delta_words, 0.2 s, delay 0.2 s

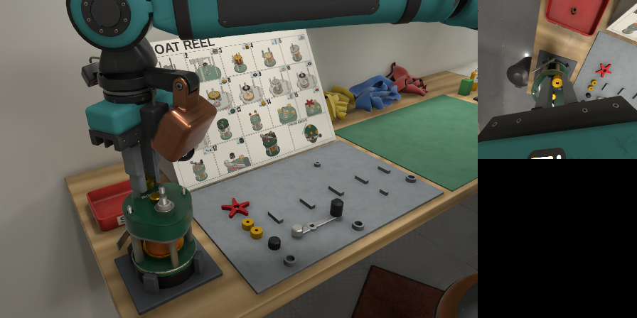R -136 272 432, 0 100 0, 46 0 89, 19. Camera 409, -1 49 87, 100 2 0

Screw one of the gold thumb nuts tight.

R near 1 cw 34 close 5
